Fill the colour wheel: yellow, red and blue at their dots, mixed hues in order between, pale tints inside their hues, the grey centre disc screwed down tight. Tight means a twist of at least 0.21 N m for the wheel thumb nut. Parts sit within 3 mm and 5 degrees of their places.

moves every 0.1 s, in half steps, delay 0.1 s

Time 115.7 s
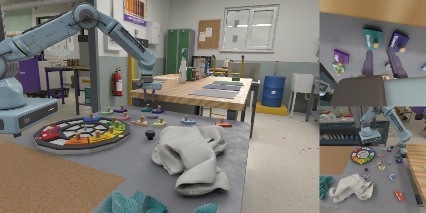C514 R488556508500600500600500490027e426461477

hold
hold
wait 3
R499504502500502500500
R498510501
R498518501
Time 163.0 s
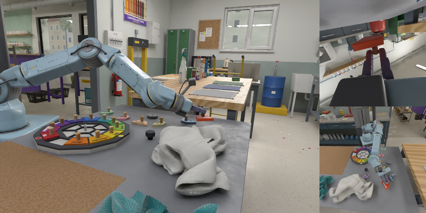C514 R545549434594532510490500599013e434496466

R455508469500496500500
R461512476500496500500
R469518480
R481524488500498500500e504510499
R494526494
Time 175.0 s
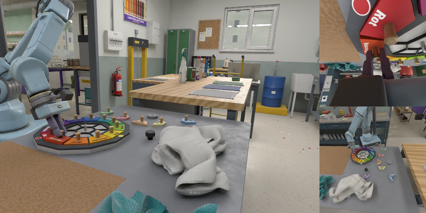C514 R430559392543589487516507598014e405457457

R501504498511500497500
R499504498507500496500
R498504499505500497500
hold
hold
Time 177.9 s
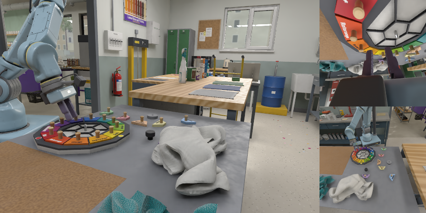C514 R437549406537593501497500600025e396450466

R544494589499468516500
R546496583497470516500
R546498583497468516500
R545502585497466518504
R543504586495468515500e512522556
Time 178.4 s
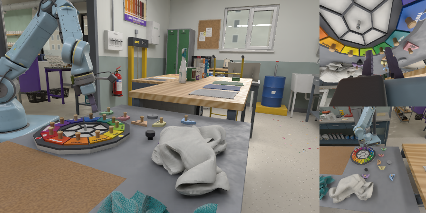C514 R449548430521598507467500594027e397453480

R543504591493468515500
R543504586493468515497
R543508578492470512500
R540510573493474510500
R536512567493478508500
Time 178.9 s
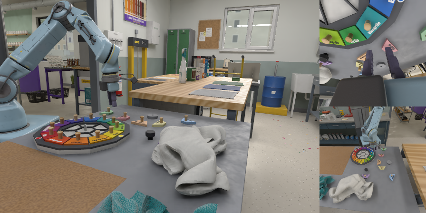C514 R461549453506600504442500581026e400460494

R529514557496482507500
R523516547496484507500
R519520535496488505500
R513526527497490503504
R508526515
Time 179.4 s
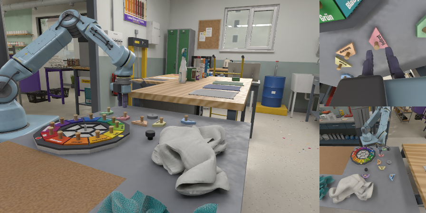C514 R466554464500600501432500573026e403465499

R505522504
R501512498500498500497
hold
hold
hold
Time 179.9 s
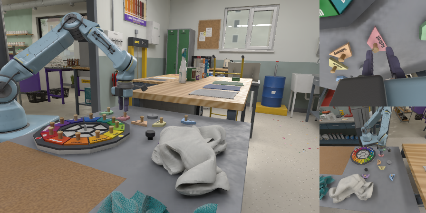C514 R467558465500600500430500571027e405468501

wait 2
R504504499500502500500
R506508500
R504514499
R500518500
R500518500
R500514500
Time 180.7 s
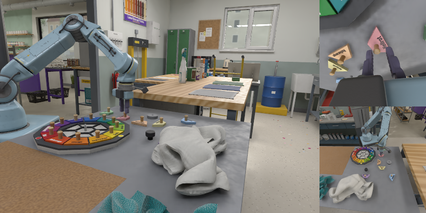C514 R468561465500600500430500572027e407470501

R500512500
R500510500
hold
hold
R502500501500500500484
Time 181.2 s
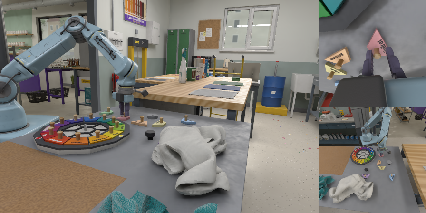C514 R468563465500600500430500572027e408471501

hold
R500500500
hold
hold
R500500500500500500496
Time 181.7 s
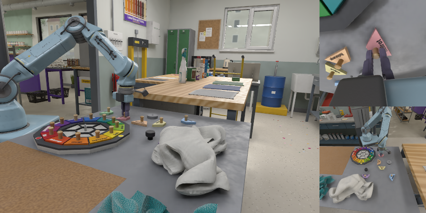C514 R468563465500600500430500572014e408471501

hold
hold
R500484500
R500464500
R501448498500496500500
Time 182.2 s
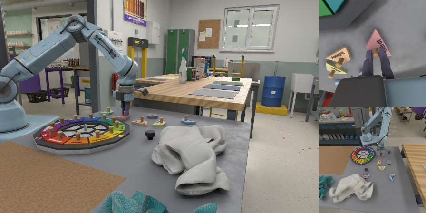C514 R468560465500600500430500572014e406469501

R498440493499490502500
R482444471499480502500
R468456448501470502500
R459470435503466505500
R455482434500464506500
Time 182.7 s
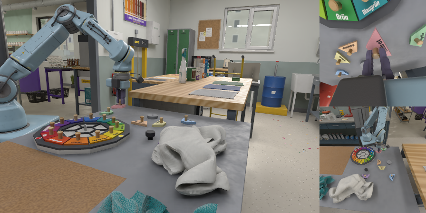C514 R462547455498600501416498555014e400459491

R456490438500464506500
R454494438500462506500
R456496438501464504500
R454496440499464504500
R455500436498464506500
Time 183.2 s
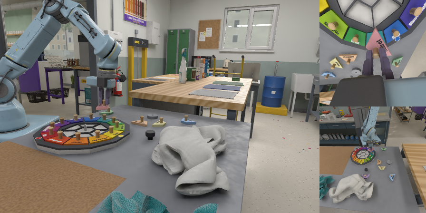C514 R451545440494600499404494526014e397453481

R457502435498464506500
R460504433498464506500
R459504435499464504500
R457506435497466503500
R459508437497470503500e496496472
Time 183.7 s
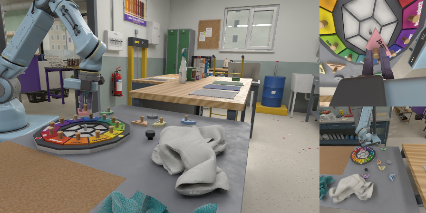C514 R439546422490599495401490491014e394449470

R463516449497474503500
R472522460499478504500
R484530478499486502500
R495536494498492501500
R499530502
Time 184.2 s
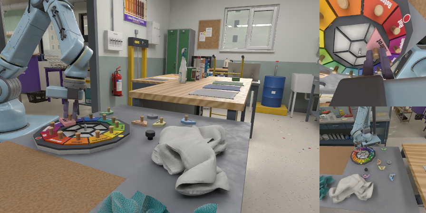C514 R432553411489599491405487471014e396450463

R499520504500500500500
R499512502
hold
hold
hold
R501502498
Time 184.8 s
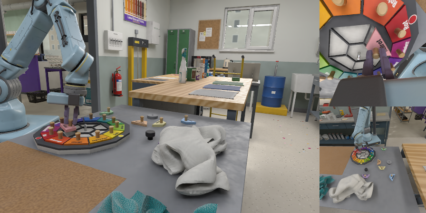C514 R432556412489599491405487471014e398451462

R501506496
R501508496
R501506498
hold
hold
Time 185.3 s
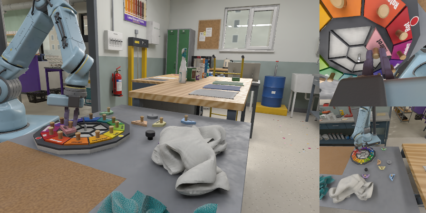C514 R432557411489599491405487471014e399452462

hold
R500502500500498500500
R502506501
R502508501
R501506502498500499500
R501504502
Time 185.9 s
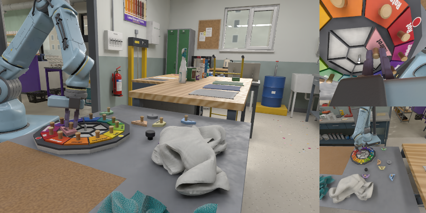C514 R432559411489599491405487470014e399453462

R503502503
R503502503
R501502502502500499500
R500502500503500497500
R500500500506500494500
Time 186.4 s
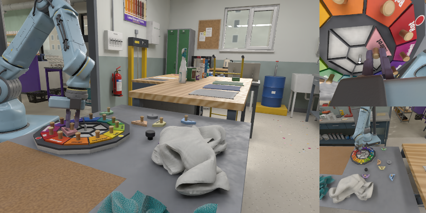C514 R433559412491599492405489470014e399453461

R500500500507500490500
R500500500507500490500
R500502500507500492500
R500502500507500492500
R501502498
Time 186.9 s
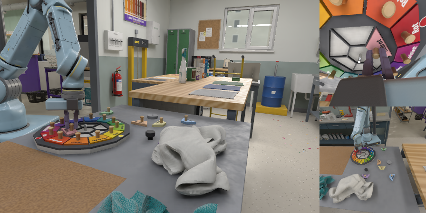C514 R433560412499600498405499470014e396450456

hold
hold
R500500500500500500515
R500500500500500500511
hold
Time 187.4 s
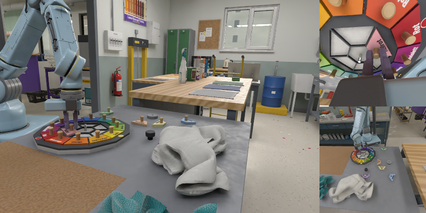C514 R433560412499600499405499470022e396450456

hold
hold
R501500502
hold
hold
hold
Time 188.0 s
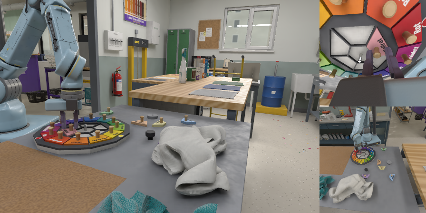C514 R433560412500600499405499470025e396450456

R500484500
R501468502
R508458509
R523458515
R539466529
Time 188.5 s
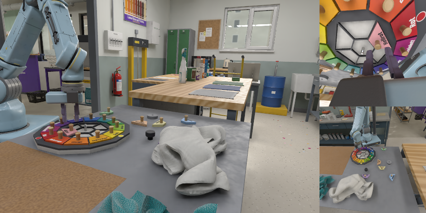C514 R435552414500600499405499470025e392447459

R555478544
R568486552
R575486554502498499500
R579490556
R581496558
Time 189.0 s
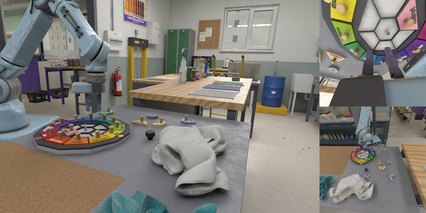C514 R451547426500600500405500470025e395450465

R578502559
R576506559500500500504
R573506554
R570508551501500498500
R564508545501500498497
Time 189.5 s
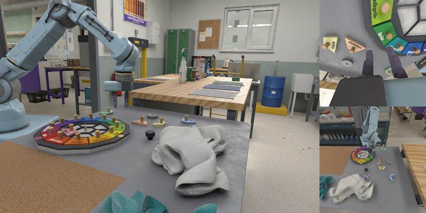C514 R472548442500600499405499470029e406458472

R559508541
R550514536
R543520532
R531526522
R519528514
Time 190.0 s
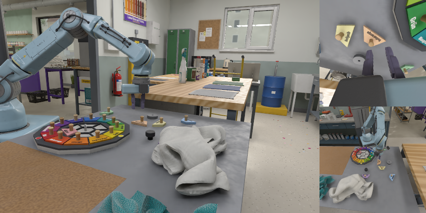C514 R487552452500600500405500470026e416470477

R508526507501500498504
R501522502
R499512502
R500504500500500500497
R500500500
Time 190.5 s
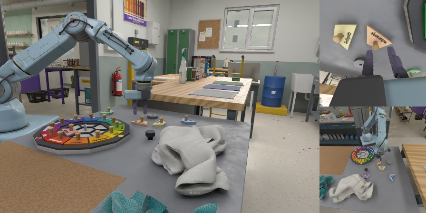C514 R488557453501600500405500470030e418472477

hold
hold
hold
R503504497
R504510495500502500500
R504518495
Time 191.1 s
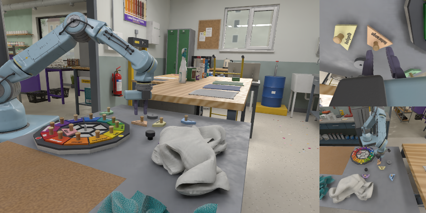C514 R488558453501600500405500470027e418472477

R502520499
R502520501
R499518502
R498514499
R500508500e505506506
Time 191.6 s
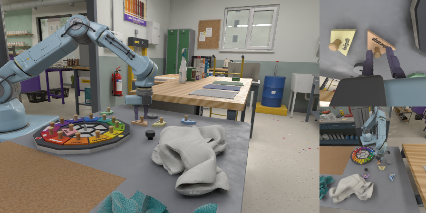C514 R489563452500600500404500470027e420474477

R500504500e503506505
Re501502502
hold
R500500500500500500484
hold
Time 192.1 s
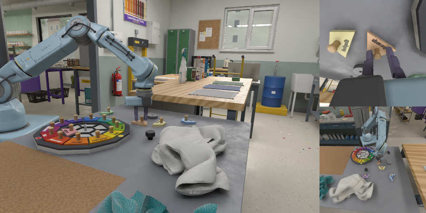C514 R489564452500600500404500470027e420475478

hold
hold
hold
hold
R500500500500500500496
R500500500500500500505
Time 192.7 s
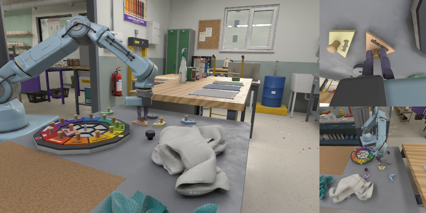C514 R489564452500600500404500470014e420475478

hold
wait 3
R500482500
R499464498
R499448498500498500500
R495444494499494502500
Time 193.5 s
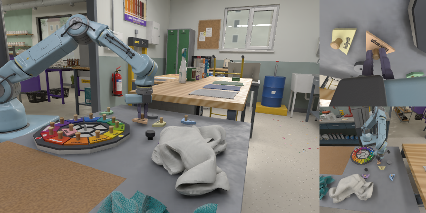C514 R488558452500600500405500470014e418472477

R475446478499488502500
R454454459498482501500
R440470444495476503500
R432482435495472503500
R431490431495472503500
